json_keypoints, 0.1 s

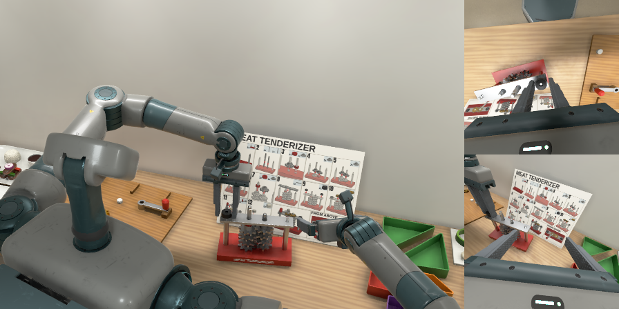R 608 -274 228, 65 53 -54, 63 -78 0, 128. L 581 11 151, 0 0 -100, -31 95 0, 38. Base. Camera -460 -565 1169, 73 39 -57, 49 -87 2
{"right": {"points": [530.1, -336.8, 293.4, 561.8, -216.0, 228.0, 654.9, -331.0, 228.2]}, "left": {"points": [581.0, 11.2, 271.3, 571.8, 38.8, 151.4, 589.8, -16.4, 151.3]}, "base": [0.0, 0.0, 0.000]}

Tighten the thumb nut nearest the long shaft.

{"right": {"points": [529.8, -336.7, 293.3, 561.5, -215.9, 227.8, 654.7, -331.0, 228.1]}, "left": {"points": [581.0, 10.9, 271.5, 556.8, 27.3, 151.6, 604.6, -5.5, 151.5]}, "base": [-0.2, 0.2, 0.000]}
